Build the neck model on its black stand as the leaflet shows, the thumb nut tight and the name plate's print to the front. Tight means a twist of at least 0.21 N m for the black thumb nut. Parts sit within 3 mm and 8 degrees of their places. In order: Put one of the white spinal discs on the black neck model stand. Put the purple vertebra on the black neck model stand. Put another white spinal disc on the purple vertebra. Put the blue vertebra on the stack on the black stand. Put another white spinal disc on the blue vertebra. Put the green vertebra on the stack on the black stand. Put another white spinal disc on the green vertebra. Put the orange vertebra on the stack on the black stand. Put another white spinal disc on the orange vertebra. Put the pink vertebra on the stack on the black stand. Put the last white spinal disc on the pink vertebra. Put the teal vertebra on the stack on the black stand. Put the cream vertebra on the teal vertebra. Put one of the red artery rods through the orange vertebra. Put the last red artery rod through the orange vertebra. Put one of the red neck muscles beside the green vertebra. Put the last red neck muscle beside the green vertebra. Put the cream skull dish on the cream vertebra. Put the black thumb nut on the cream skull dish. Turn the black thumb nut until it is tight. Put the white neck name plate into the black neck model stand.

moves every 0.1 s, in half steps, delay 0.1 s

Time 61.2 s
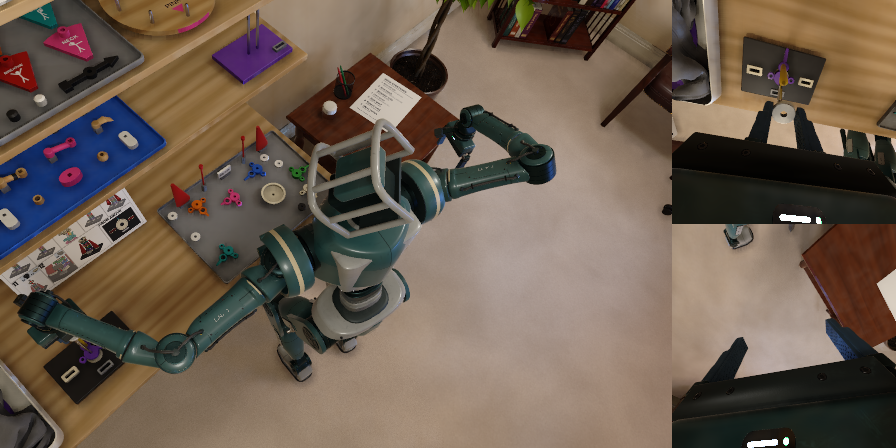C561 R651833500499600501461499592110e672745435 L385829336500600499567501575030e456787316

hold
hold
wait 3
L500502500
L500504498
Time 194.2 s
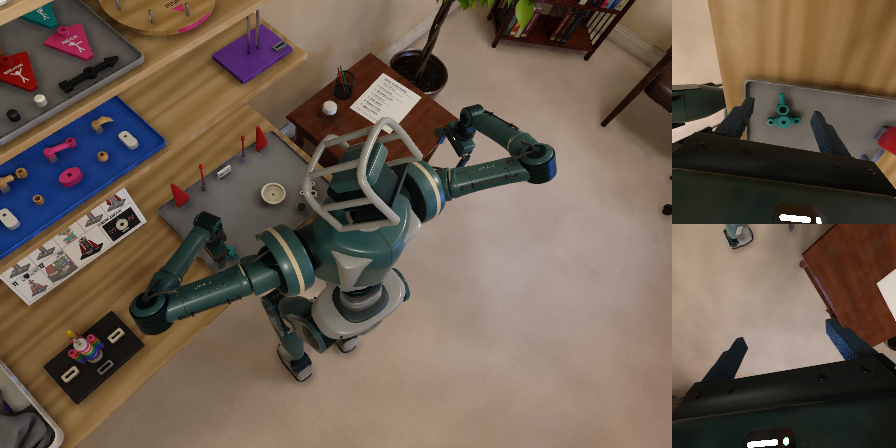C561 R651833500499600501461499592110e673744435 L459865409501600498435502576079e440790340

L500500500
Le504512494
hold
Le504512499
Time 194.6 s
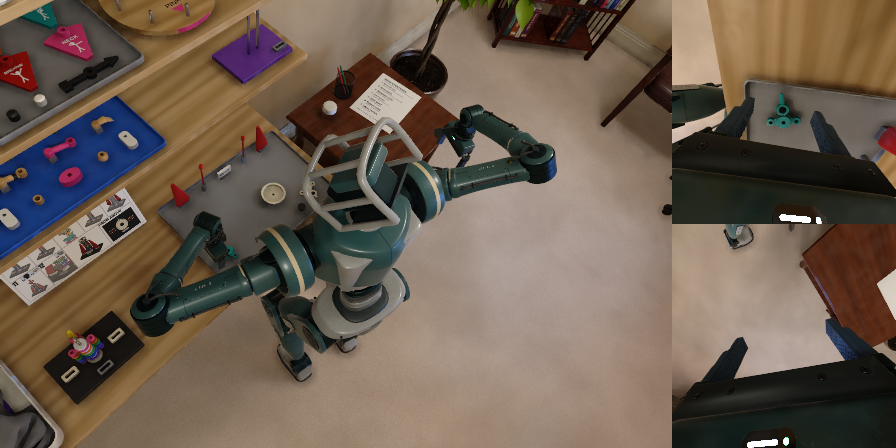C561 R651834500499600501461499592110e673744435 L459865409501600499435502576079e440792339

Le505516496
hold
Le504514494
hold
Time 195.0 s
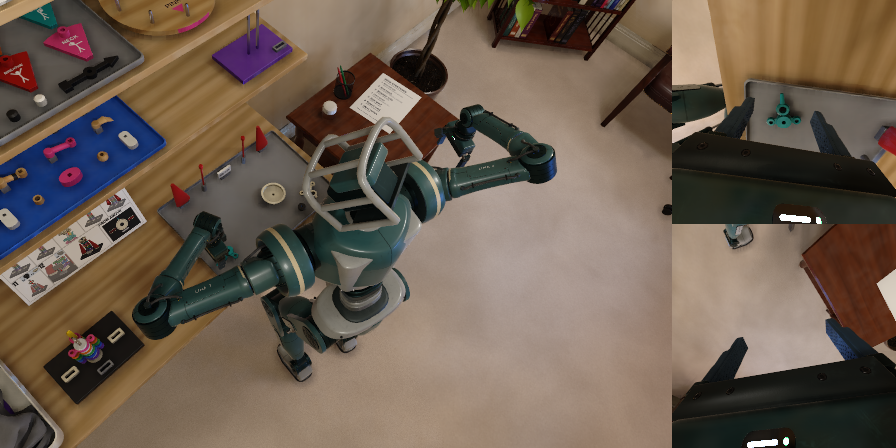C561 R651833500499600501461499592110e673744435 L459865409501600498435502576079e441794338

Le507522495
hold
L503504503500498500505e508532499
L523518534500480500500e511590528
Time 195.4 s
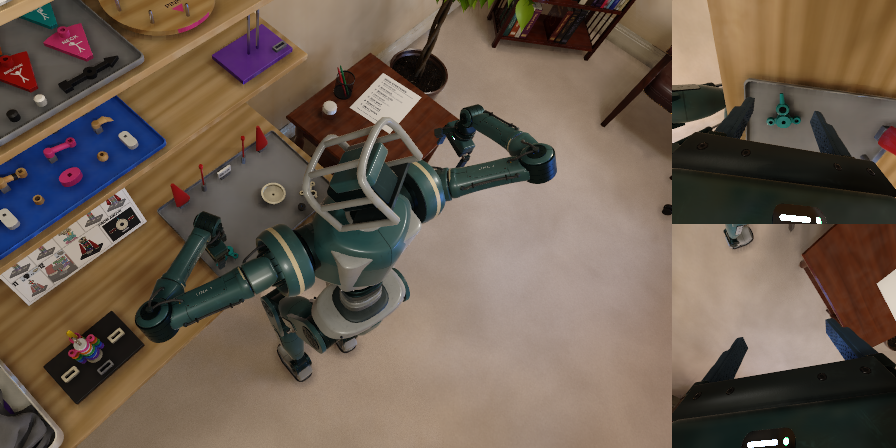C561 R651833500499600501461499592110e673744435 L459865409501600499435502576079e442799337

L549538563500460500504e520640565
L549546567500460500500
L534548545500472500500
L517534522501486502500
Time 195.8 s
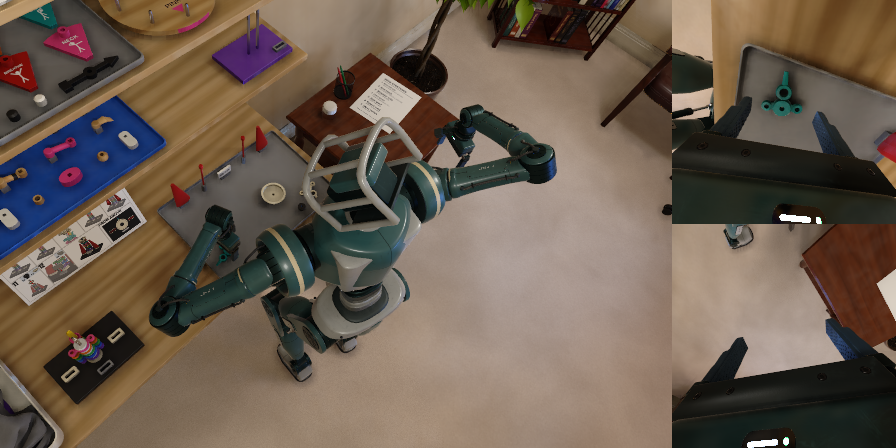C561 R651833500499600501461499592110e673744435 L468873420502600499419502559086e447823349

hold
hold
hold
hold
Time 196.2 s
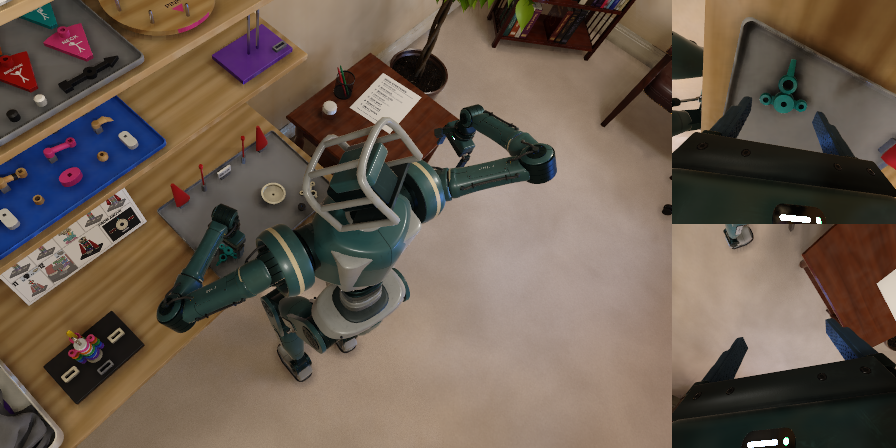C561 R651833500499600501461499592110e673744435 L469876422501600499417501555086e447825350

L500518500500498500500
L501538502499496498500
L501544502
L500536500
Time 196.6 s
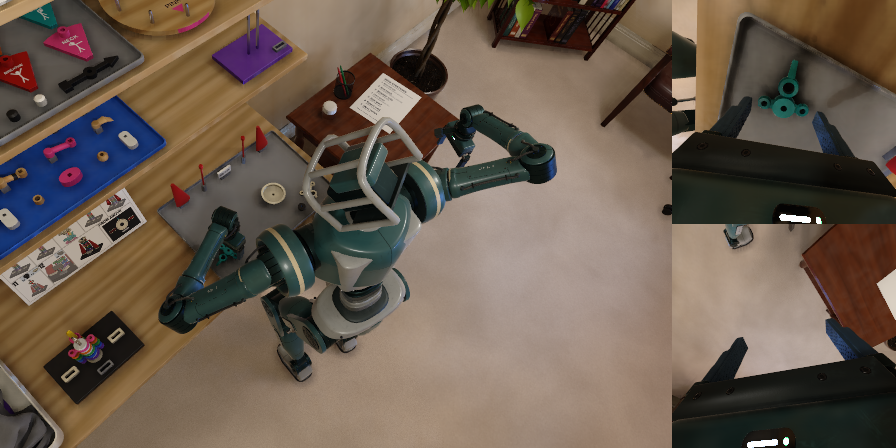C561 R651833500499600501461499592110e673744435 L469882422502600499416502554086e449827350

L500520500
hold
hold
L500500500
L500500500501500502460
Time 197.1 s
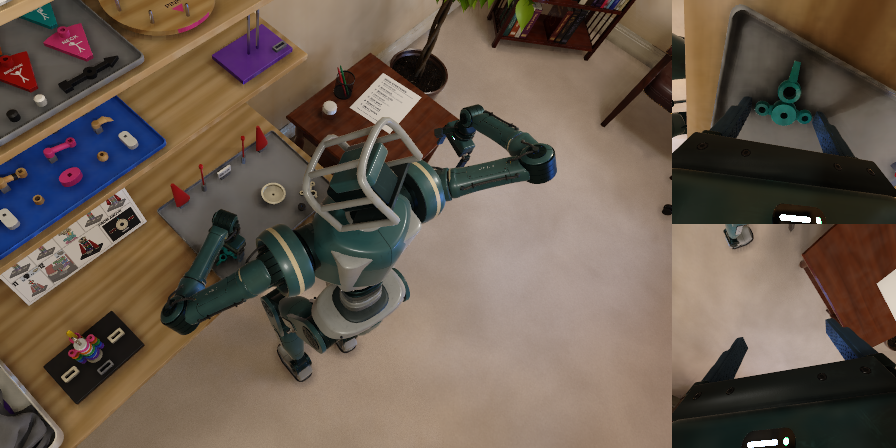C561 R651833500499600501461499592110e673744435 L469885422502600499416502554086e450828350

L500500500501500502460
L500500500500500500460
L500500500499500498460
L500498500500500500490
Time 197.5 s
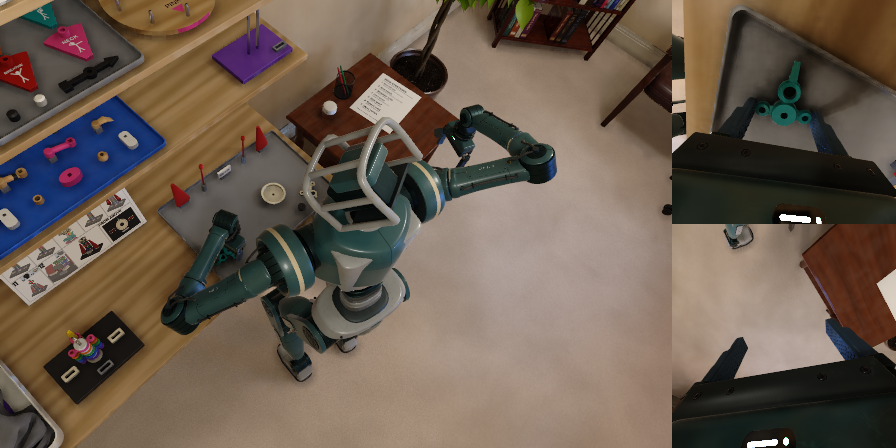C561 R651833500499600501461499592110e673744435 L469885422501600499416502554075e450828350

L497480499500500500490
L493456494500504500490
L477430479500516500500
L459418460500528500500
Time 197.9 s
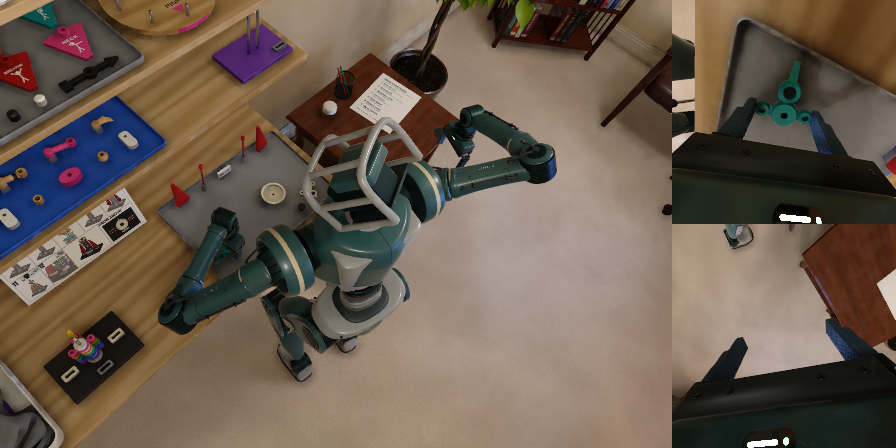C561 R651834500499600501461499592110e673744435 L467876420501600499419501558074e447822348

L440424442500542500500
L428438429500552500500
L423446426499556498500
L424450428499554498500e515298456
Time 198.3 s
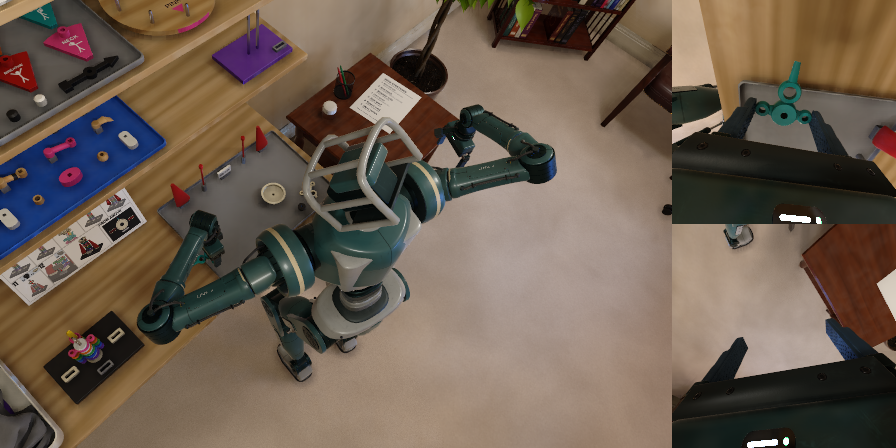C561 R651833500499600501461499592110e673744435 L453862407501600499444502583074e443789334

L421448427500554500500e538314471
L415444423501554502500e556346473
L414444419500556500500e561388475
L414444419500558500500e558426472
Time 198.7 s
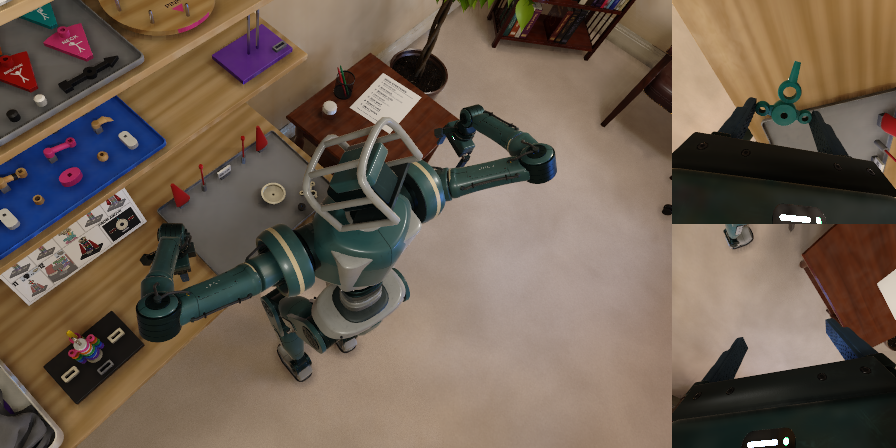C561 R651834500499600501461499592110e673744435 L436850391501600499481501598074e453756328

L417446420500558500500
L417446422498558501500
L417446422498560501500
L417448422498558501500
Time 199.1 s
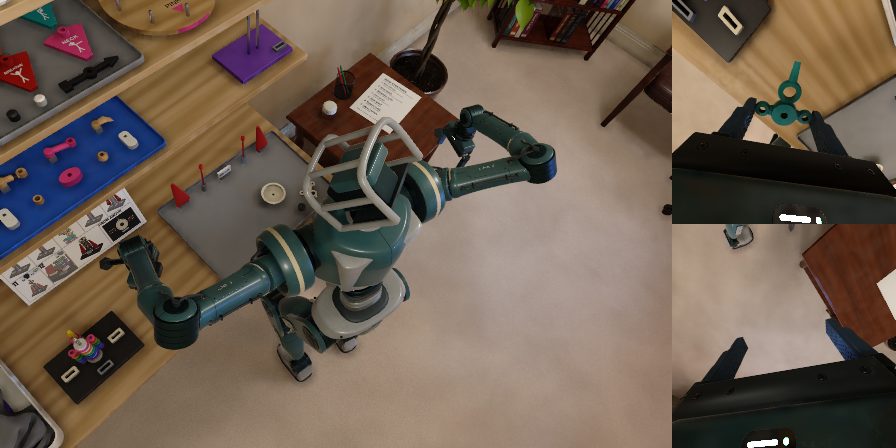C561 R651833500499600501461499592110e673744435 L418839375500600499523501597074e462749322

L417452420498554501500
L415458416500550500500
L414468415500544500500
L414480413498536501500
